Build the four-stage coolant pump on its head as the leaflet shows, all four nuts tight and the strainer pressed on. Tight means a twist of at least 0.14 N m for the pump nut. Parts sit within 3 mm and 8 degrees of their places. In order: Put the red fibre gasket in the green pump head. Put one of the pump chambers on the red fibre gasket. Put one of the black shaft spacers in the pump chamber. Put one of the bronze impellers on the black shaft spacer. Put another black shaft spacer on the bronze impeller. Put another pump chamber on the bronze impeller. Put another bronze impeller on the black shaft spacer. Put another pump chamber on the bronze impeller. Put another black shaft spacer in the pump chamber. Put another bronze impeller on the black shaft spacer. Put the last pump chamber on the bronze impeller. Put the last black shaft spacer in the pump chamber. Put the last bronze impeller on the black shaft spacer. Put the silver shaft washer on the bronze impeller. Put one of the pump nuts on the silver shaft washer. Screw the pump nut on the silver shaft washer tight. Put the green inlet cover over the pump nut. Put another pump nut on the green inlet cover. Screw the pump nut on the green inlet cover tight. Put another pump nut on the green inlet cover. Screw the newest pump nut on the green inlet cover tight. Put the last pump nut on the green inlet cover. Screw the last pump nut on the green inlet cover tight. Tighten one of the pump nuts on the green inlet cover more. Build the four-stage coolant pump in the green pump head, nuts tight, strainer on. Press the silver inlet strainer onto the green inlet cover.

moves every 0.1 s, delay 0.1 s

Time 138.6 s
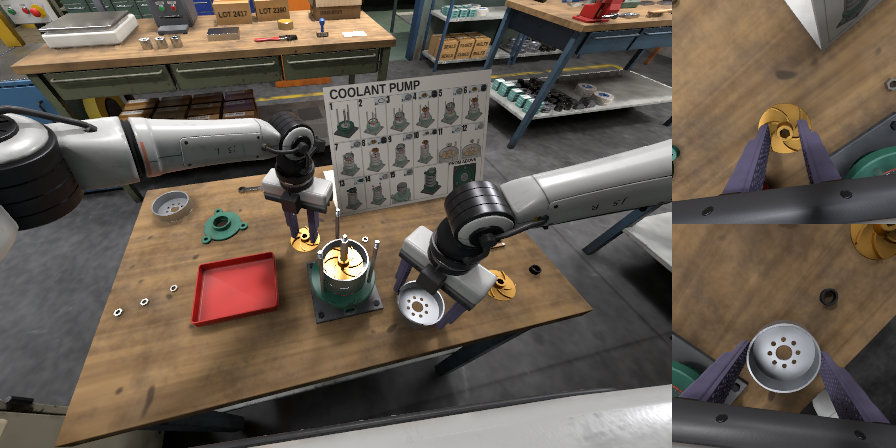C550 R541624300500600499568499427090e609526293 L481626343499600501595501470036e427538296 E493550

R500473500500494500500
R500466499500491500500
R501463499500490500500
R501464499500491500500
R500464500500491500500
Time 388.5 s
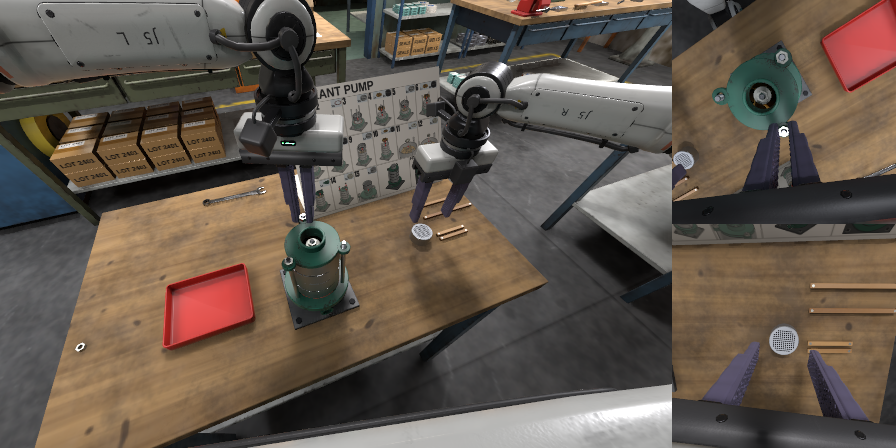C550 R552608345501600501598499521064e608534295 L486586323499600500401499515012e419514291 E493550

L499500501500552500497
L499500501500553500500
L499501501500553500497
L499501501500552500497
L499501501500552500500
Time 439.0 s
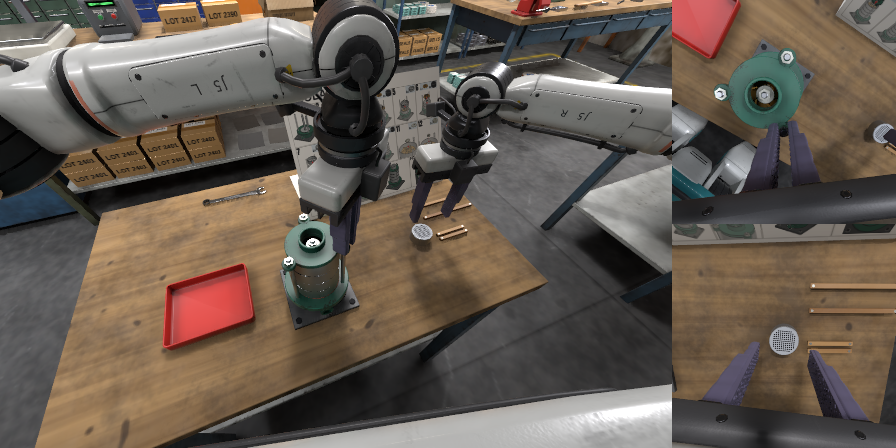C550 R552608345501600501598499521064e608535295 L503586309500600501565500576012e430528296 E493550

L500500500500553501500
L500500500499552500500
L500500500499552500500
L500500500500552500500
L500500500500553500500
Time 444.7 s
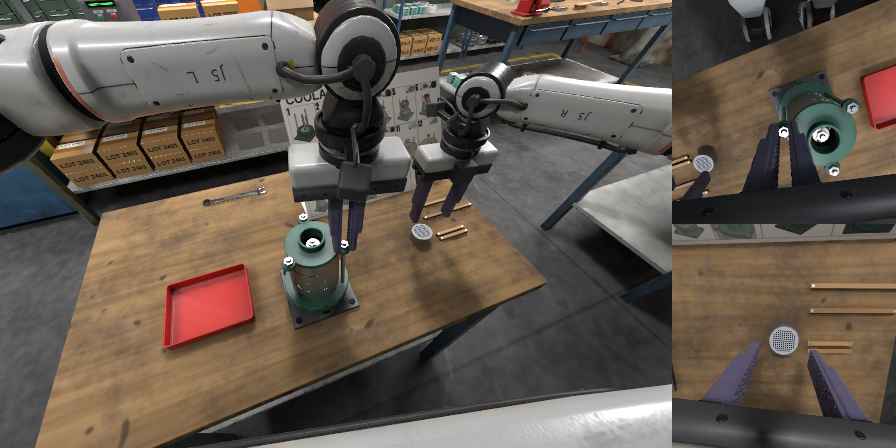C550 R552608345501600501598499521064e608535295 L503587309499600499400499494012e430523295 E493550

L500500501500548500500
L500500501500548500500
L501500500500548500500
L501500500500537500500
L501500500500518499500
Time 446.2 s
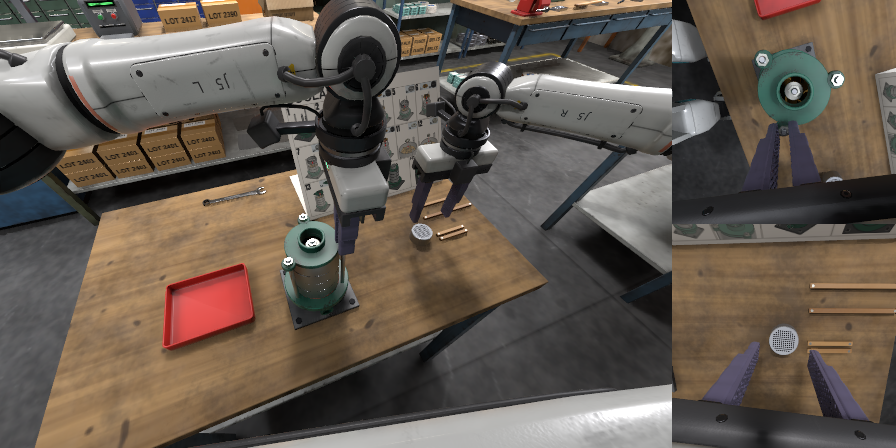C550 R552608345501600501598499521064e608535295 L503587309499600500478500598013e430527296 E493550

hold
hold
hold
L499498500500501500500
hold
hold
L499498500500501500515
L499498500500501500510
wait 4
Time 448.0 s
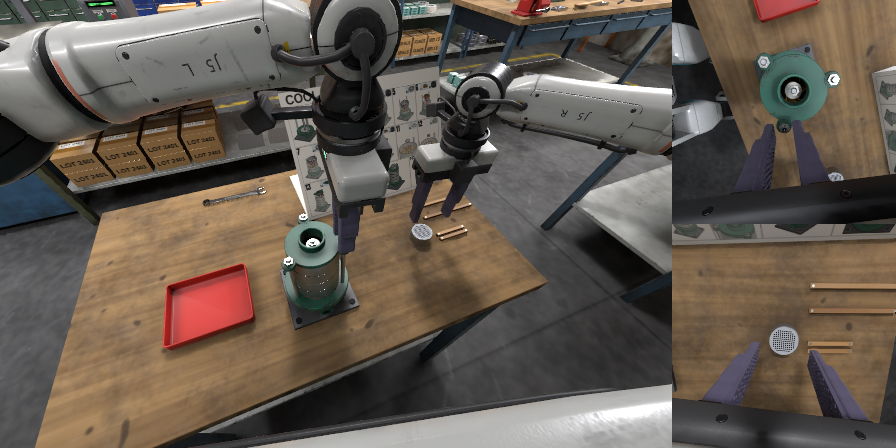C550 R552609345501600501598499521064e608535295 L502581309499600500479500598023e429524295 E493550

L487497496500494500500
L484499495500493500500
L483500493500493500500
L484500493500493501500
L484500493500493501500
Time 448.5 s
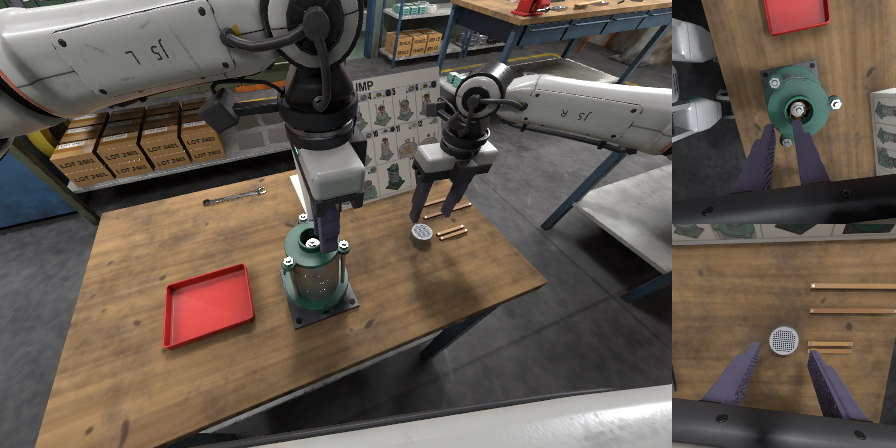C550 R552609345501600501598499521064e608535295 L495580306500600500468500595023e422524294 E493550

L483500494500493500500
L482500494499494500500
L483501493499494500500
L485502494500494500500
L488504496500494501500
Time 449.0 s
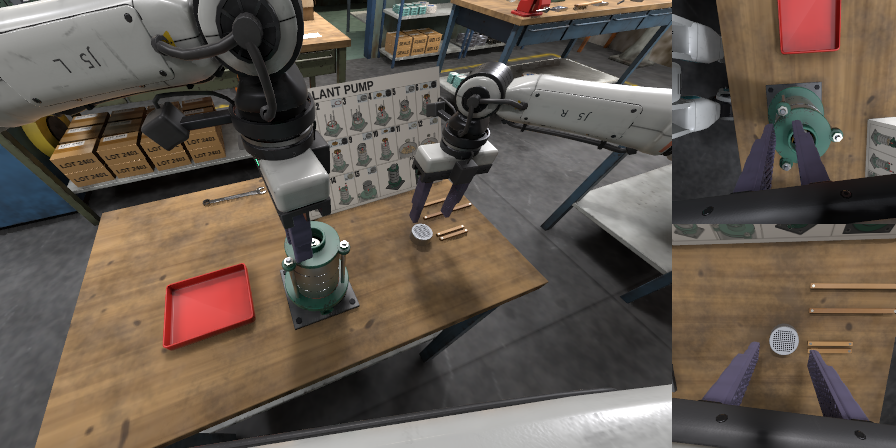C550 R552609345501600501598499521064e608535295 L485580302500600500455500590023e411524290 E493550

L492508497
L496511499500499500500
L499511500
L500509500
L500506500
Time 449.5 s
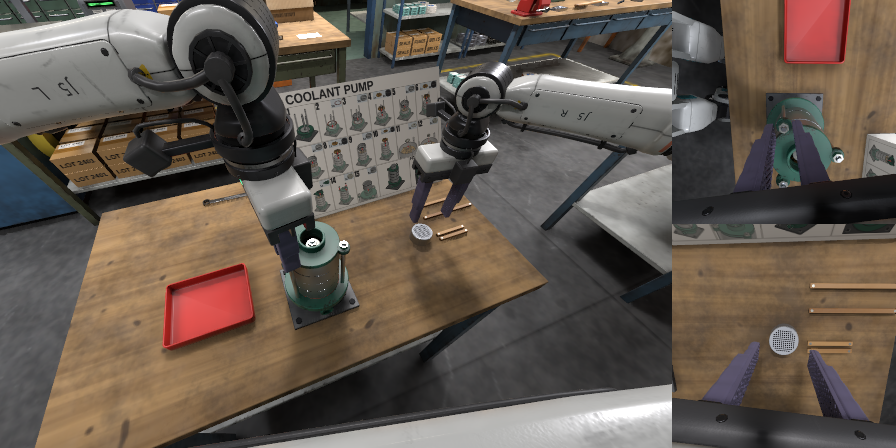C550 R552608345501600501598499521064e608535295 L482584301500600500452500587023e409526290 E493550

L500503500
hold
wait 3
L501500501
hold
hold
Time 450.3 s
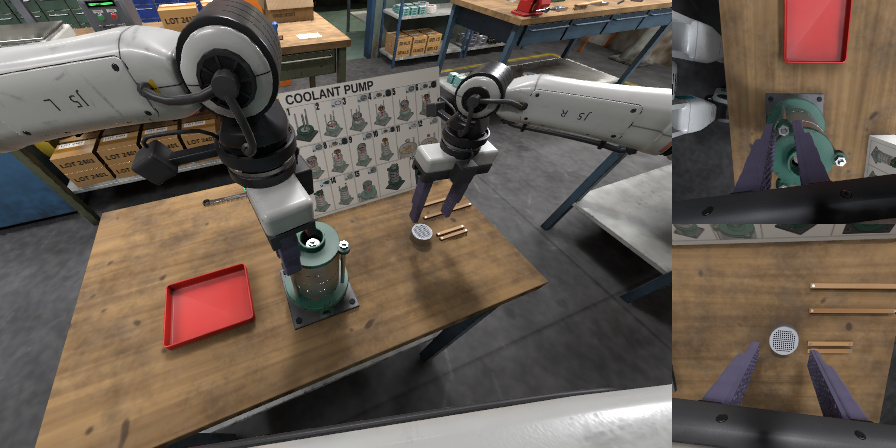C550 R552608345501600501598499521064e608535295 L482586301500600500452500588023e409527290 E493550

hold
L499501499500500500497
L499502499500500500507
hold
hold
L500500500500500500487
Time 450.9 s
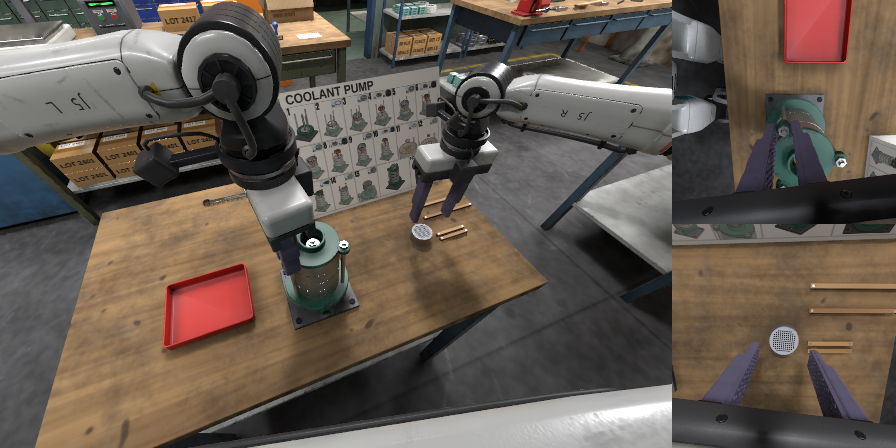C550 R552608345501600501598499521064e608535295 L482587301499600500452500588020e409528290 E493550

hold
hold
hold
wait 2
L500500500500501500500
L500500500500509500500
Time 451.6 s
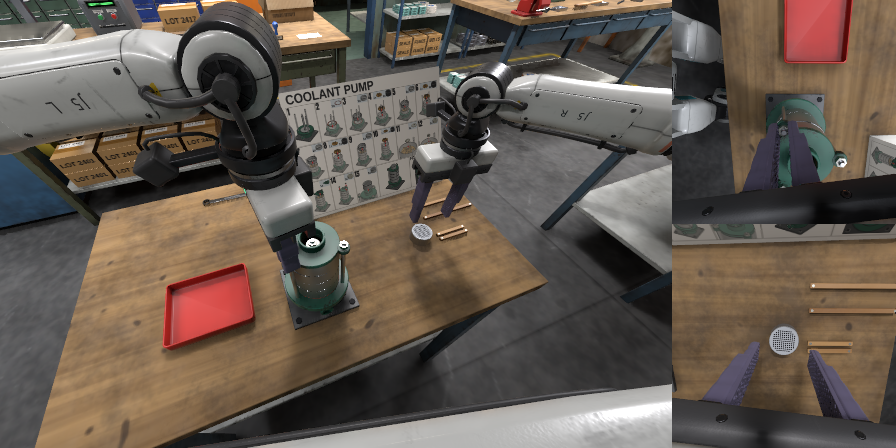C550 R552608345501600501598499521064e608535295 L482587301500600500452500588012e409528290 E493550

L500500500500518500500
L500500500500523500500
L500500500500522500500
L500500500500513500500
hold
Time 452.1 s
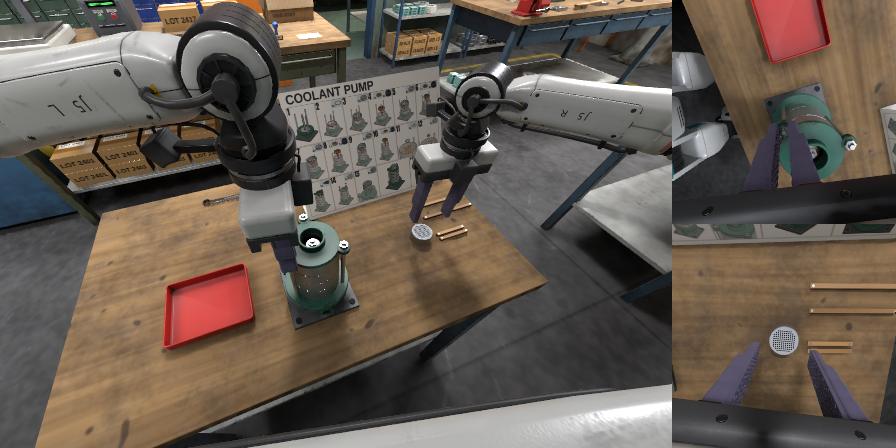C550 R552608345501600501598499521064e608535295 L482587301500600500483500599012e409529290 E493550

hold
L499500500500508500500
L499500500500516500500e500498500
L499500500500519501500
L499500500500517501500
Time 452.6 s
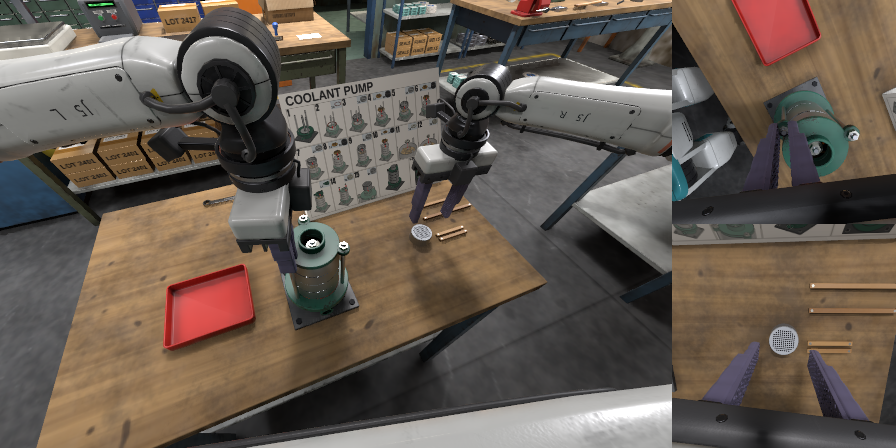C550 R552609345501600501598499521064e608535295 L482588301500600500499500600012e408530290 E493550

L499500500500510500500
L499500500499504500500
hold
hold
L499500500500508501500
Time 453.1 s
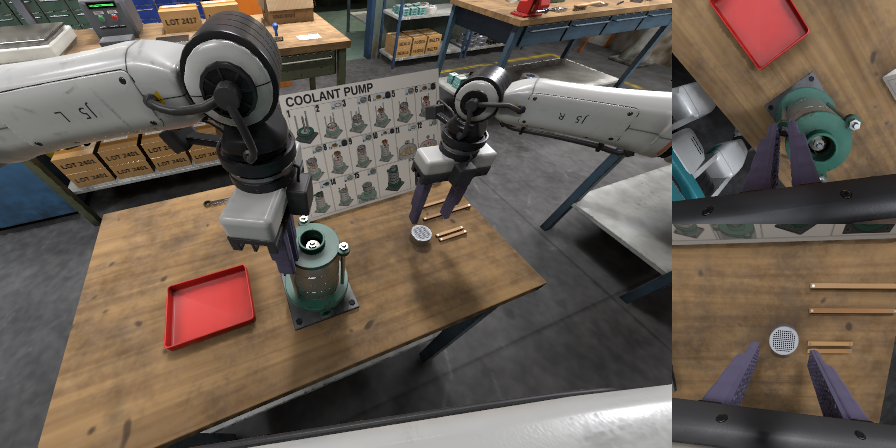C550 R552610345501600501598499521064e608535295 L482588301500600500512500599012e408530290 E493550

L499500500500515500500
L499500500500518500500
L499500500500517500500
L499500500500511501500
hold
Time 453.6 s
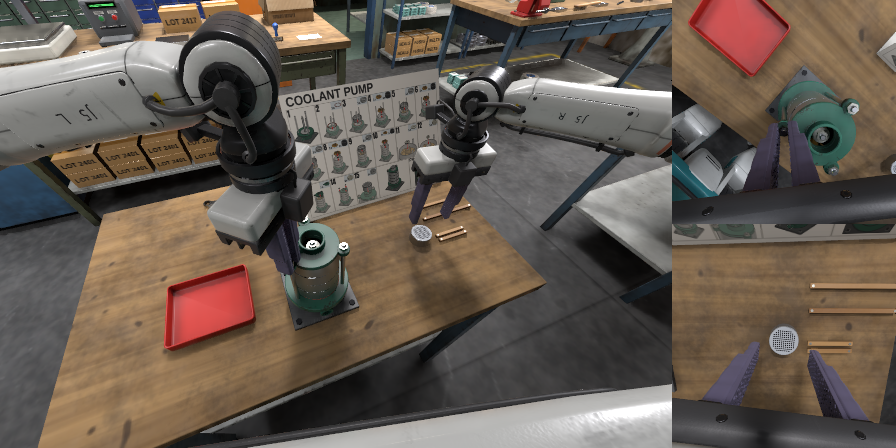C550 R552610345501600501598499521064e608535295 L482588301500600500537500593012e408531290 E493550

hold
L499500500500508500500
L499500500500516500500
L499500501500519500500
L499500501500517501500
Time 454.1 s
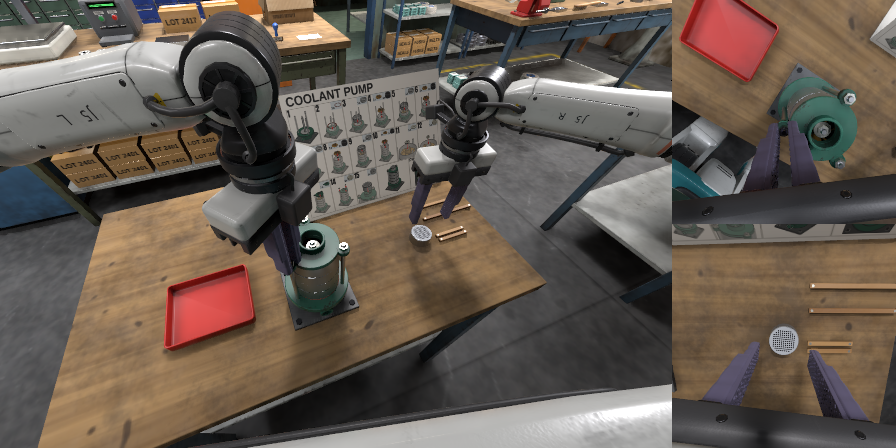C550 R552610345501600501598499521064e608535295 L482588301500600500555500583012e408531290 E493550

L499500501500511501500
hold
hold
L499500501500508500500
L499500501500516500500
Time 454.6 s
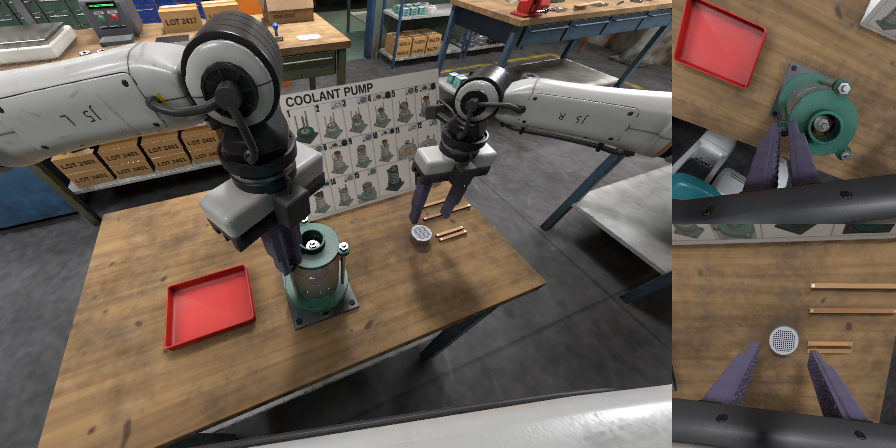C550 R552610345501600501598499521064e608535295 L482588302500600500566500575012e409532290 E493550

L499500501500518500500
L499501501500517500500
L499501501500511500500
hold
hold
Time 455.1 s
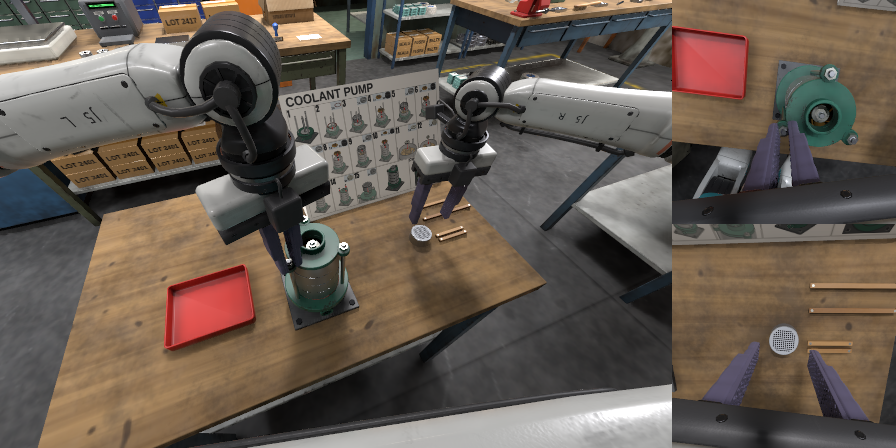C550 R552610345501600501598499521064e608535295 L482588302500600500581500558012e409532290 E493550

L499500501501509501500
L499500501501516501500
L499500501500519500500
L499500501500518500500
L499500501500511501500
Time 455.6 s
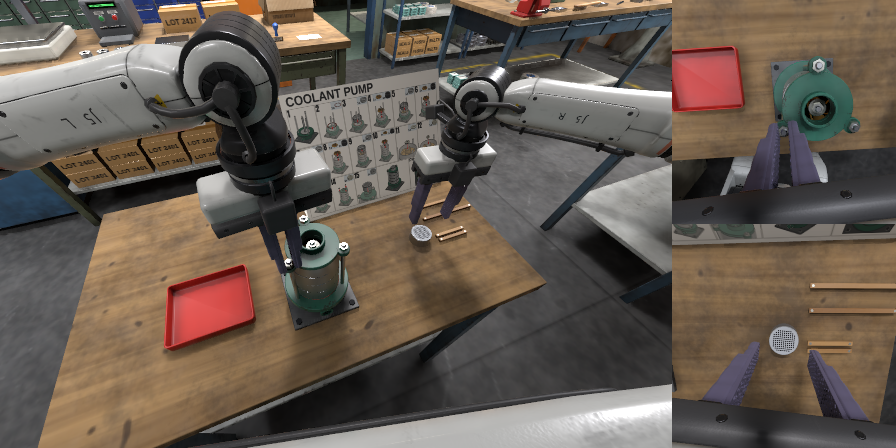C550 R552610345501600501598499521064e608535295 L482588302500600500592500539012e409533290 E493550

hold
hold
L499500501500509500500
L499500501500516500500
L499500500500519500500
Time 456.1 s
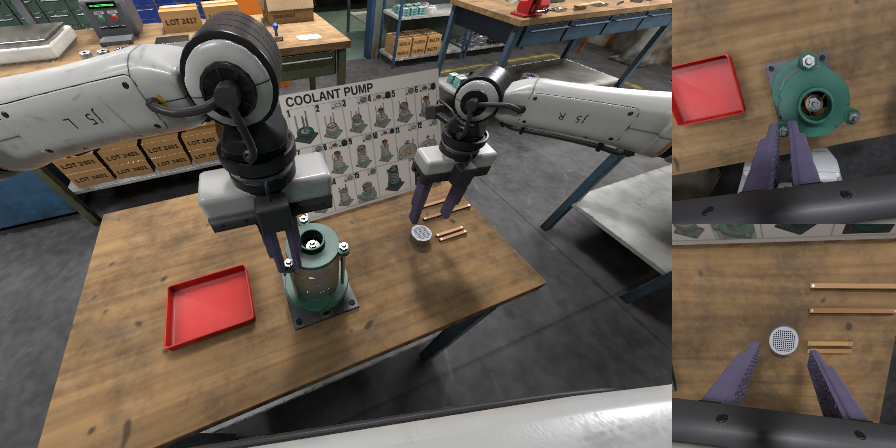C550 R552610345501600501598499521064e608535295 L482588302500600500597500526012e409533290 E493550

L499500500501518500500
L499500500500512501500
L499500500500505501500
hold
hold
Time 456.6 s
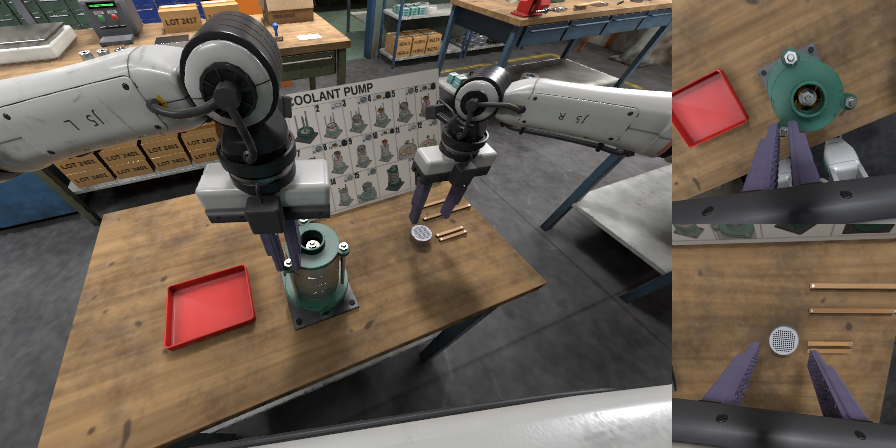C550 R552610345501600501598499521064e608535295 L482588302500600500600500506013e409534290 E493550

L500500500500507500500
L500500500500514500500
L500500500500517500500e500493499
Re499499501 L500500500500516501500e499486498
L499500500500510501500
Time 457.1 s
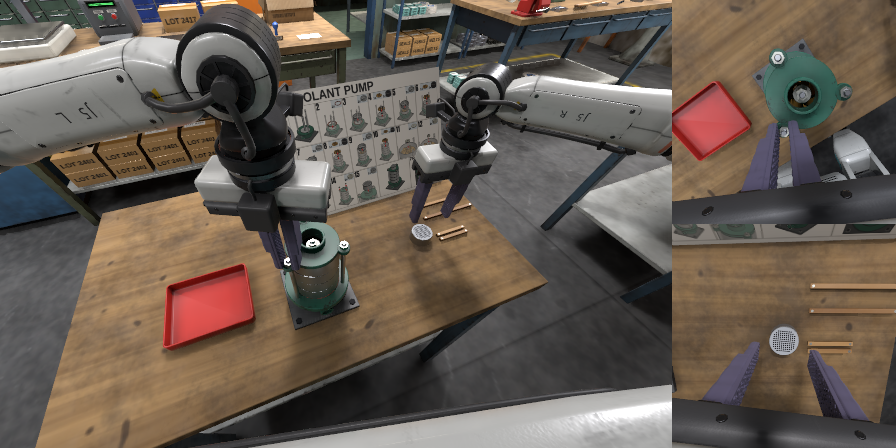C550 R552608345501600501598499521064e608534295 L482586302500600501599500487013e409531290 E493550

L499500500500504500500
hold
hold
L500500500500501500515
L500500500500500500510
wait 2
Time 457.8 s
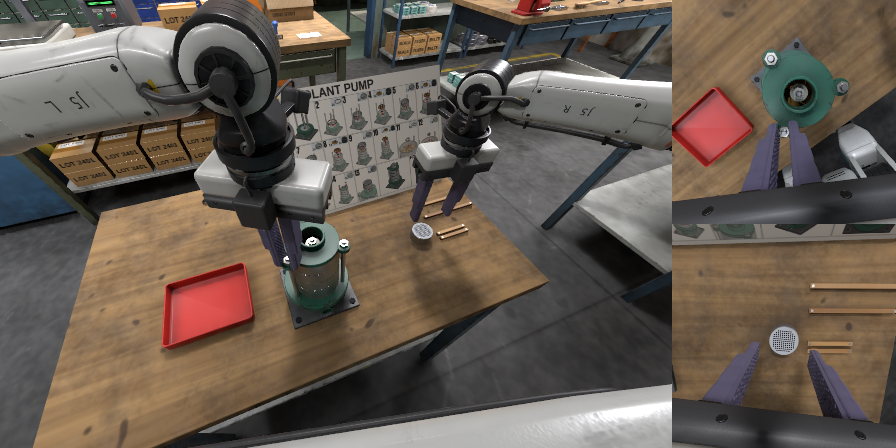C550 R552608345501600501598499521064e608533295 L482586302500600501598500481014e409528290 E493550

hold
hold
hold
hold
L500498500
L500495500
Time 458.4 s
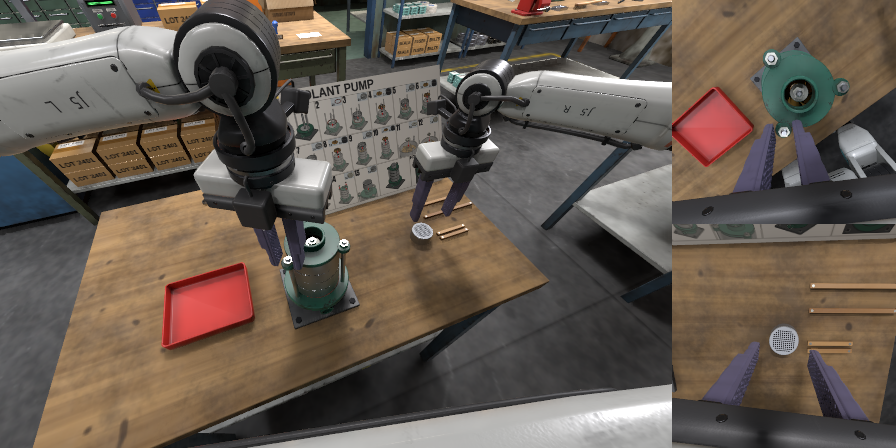C550 R552608345501600501598499521064e608533295 L482586302500600501598500481024e409529290 E493550

L500490500
L500485500
L500486503500495500500
L501492507500486500500
L502497510500479500500
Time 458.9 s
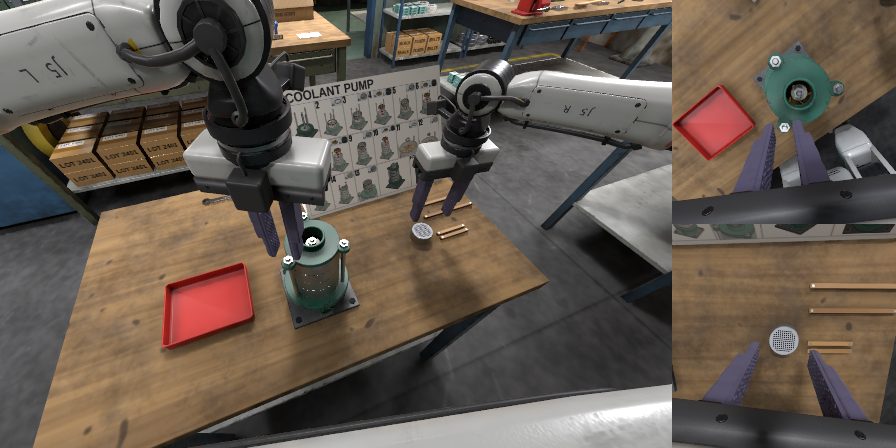C550 R552608345501600501598499521064e608533295 L482580303500600501599500487024e409526290 E493550

L502499513500476500500
L503500514500475500500
L503500513500475500500
L503500513500475500500
L502500513500475500500
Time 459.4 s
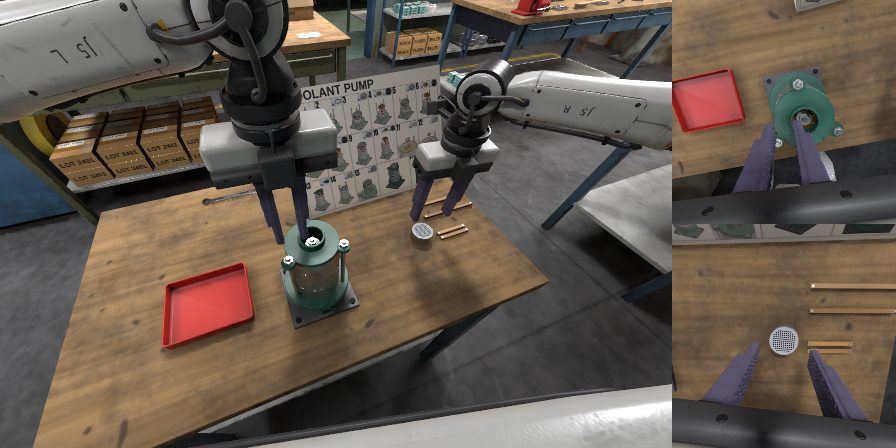C550 R552608345501600501598499521064e608533295 L483579310500600500594500534024e412524291 E493550

L502500513501475500500
L503499514501475500500
L503499514500475500500
L503500513500475500500
L503500513501475500500
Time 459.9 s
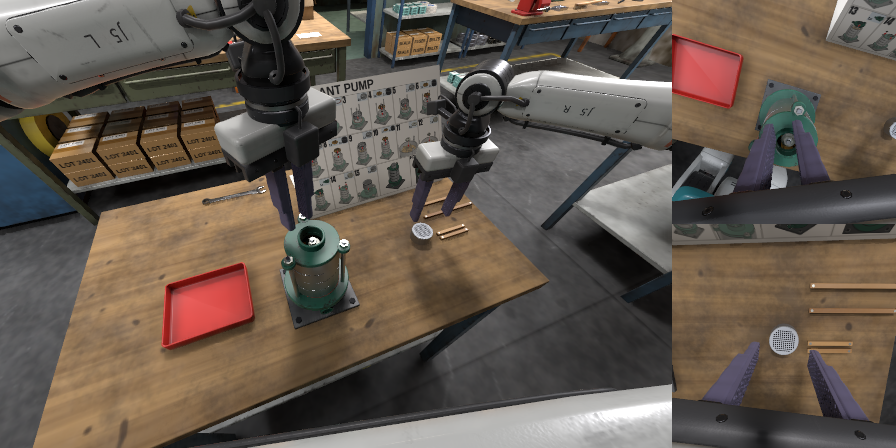C550 R552608345501600501598499521064e608533295 L485579317499600500567501574024e415523292 E493550

L502500514501475500500
L502501513501477500500
L502505510500481500500e503497501
L501509507500488499500
L500512503
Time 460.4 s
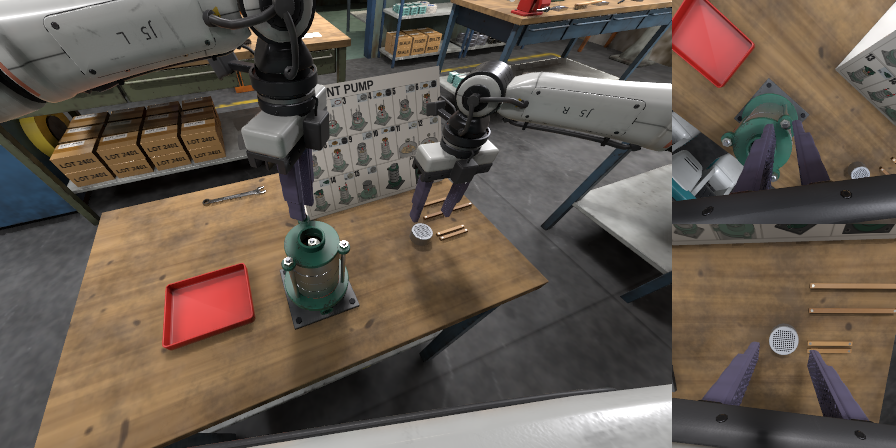C550 R552608345501600501598499521064e608534295 L486581323499600500531501595024e419522293 E493550

L499513501501499500500
L500510500
L500506500
hold
hold
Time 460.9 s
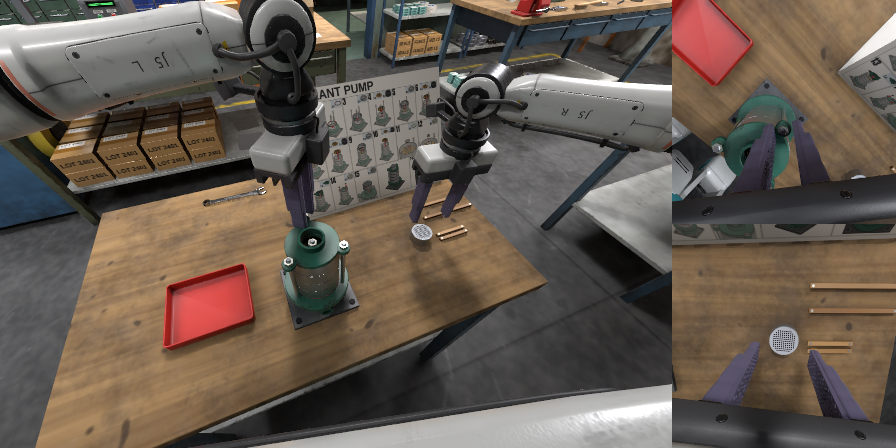C550 R552609345501600501598499521064e608533295 L486587324499600501529500596024e418525293 E493550

hold
L500500500500500500496
L500501500500500500484
hold
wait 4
L500500501500502500500
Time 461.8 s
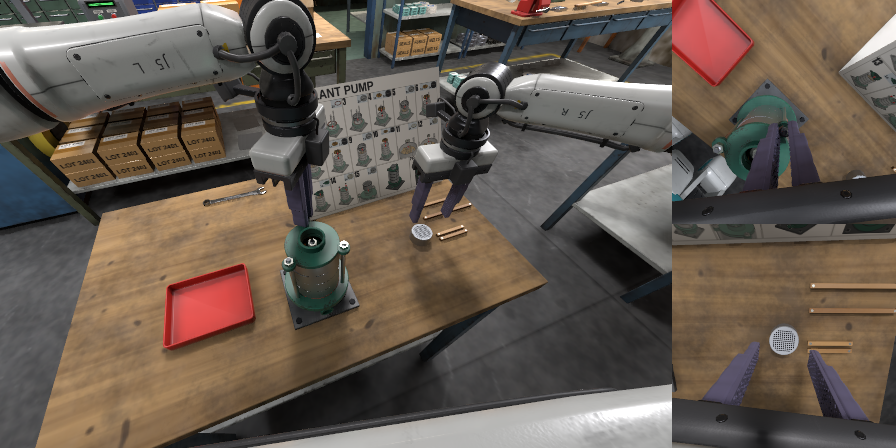C550 R552609345501600501598499521064e608533295 L486587324499600500529500596012e418525293 E493550

L500500501500509500500
L500500500500517500500
L500500500500521500500
L499500500500520500500
L499500500500513500500
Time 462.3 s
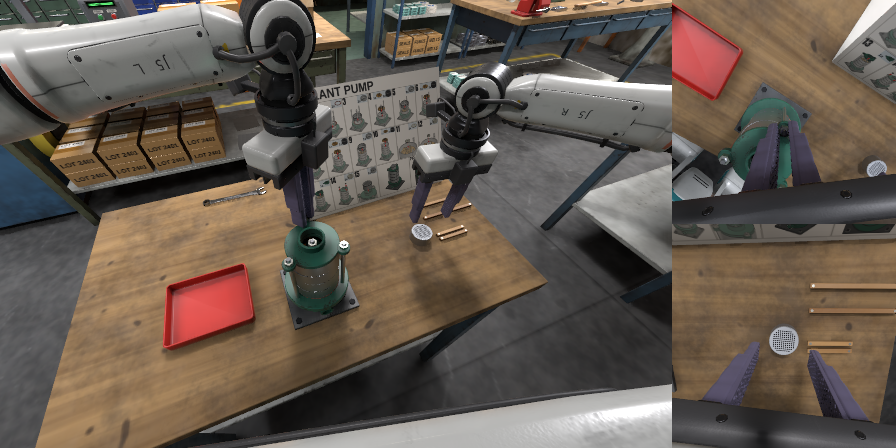C550 R552609345501600501598499521064e608533295 L486587324499600500554500584014e418526293 E493550

hold
L500500500
hold
R500501500 L500500500500501500514
R500504500 L500500500500501500511
R500508500500500500503 L500499500
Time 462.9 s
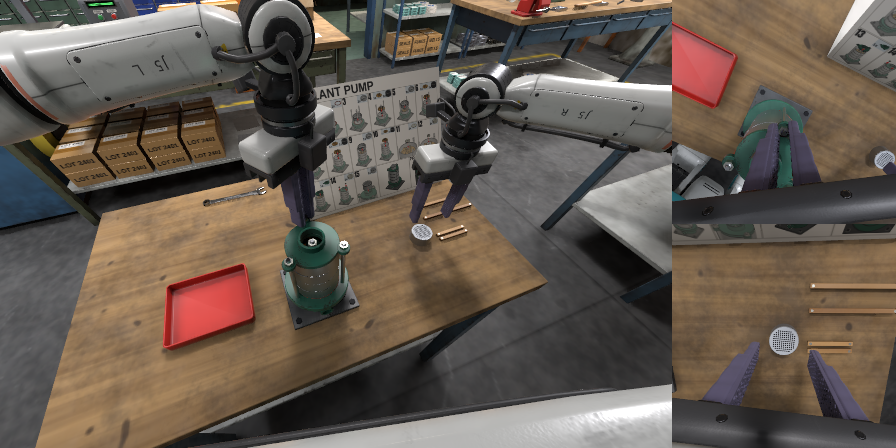C550 R552609345501600501598499521064e608533295 L485587324500600500557500582016e418526293 E493550

R499512500 L500492500
R499516500500500500497 L499485499
R499518500 L494481497
R499518500500500500493 L486481495500501500507
R500517501 L476487493500503500500
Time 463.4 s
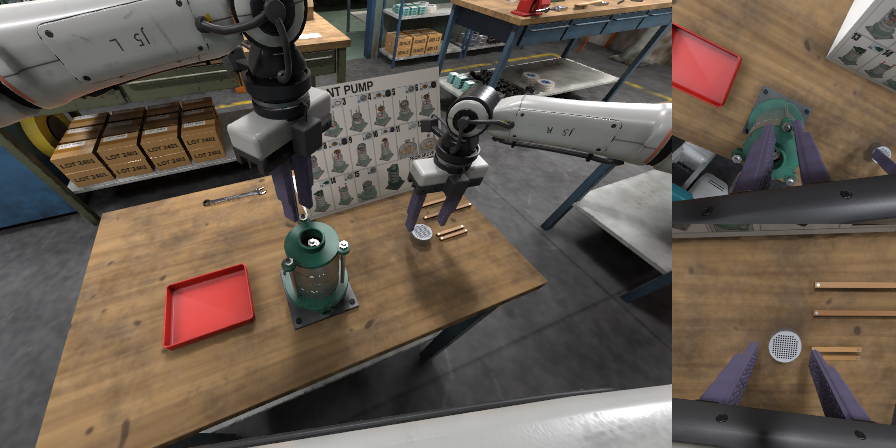C550 R552617345501600500598499521067e607536295 L483580323500600501558500582025e417523292 E493550

R501517501 L468493491500503500513
R501516500 L465497489500503500500
R500514500 L465498487499503500505
R500510500 L465498487499503501500
R500507500 L465497488500504501505
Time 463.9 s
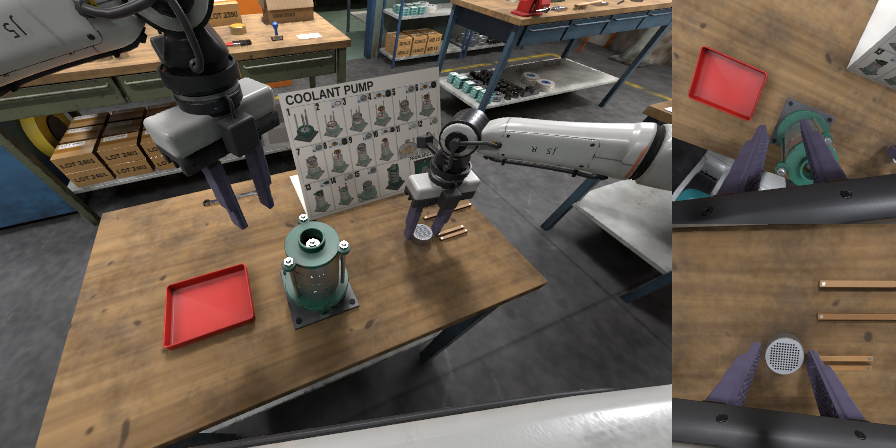C550 R552626345501600500598499521060e606541296 L464577316500600501563500578043e398523283 E493550

R500504500 L465496488500504500500
L465497488499503500506
L465498488499503501500
L466498488499503501505e477500476
L466498487499503500500
